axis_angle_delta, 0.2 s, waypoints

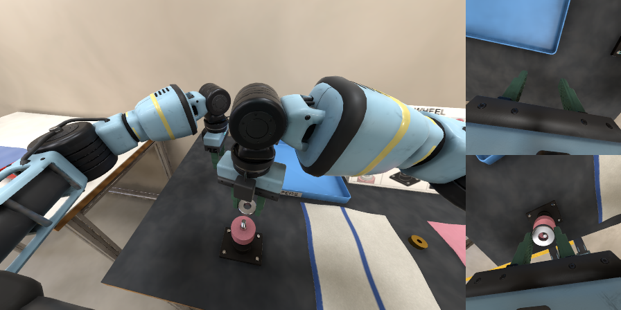R 398 20 1020, 0 0 -100, -19 -98 0, 39. L 599 138 967, 0 -1 -100, -100 2 0, 59. Base. Camera 200 16 1317, 77 14 -63, 18 -98 0

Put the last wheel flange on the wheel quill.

right position: -1.4 0.4 -1.5; rotation: 0.82 0.36 -0.44 0.1; gripper: 0.0
left position: -0.1 -0.1 0.0; rotation: -0.20 0.33 0.92 0.4
base: 0.0 0.0 0.0
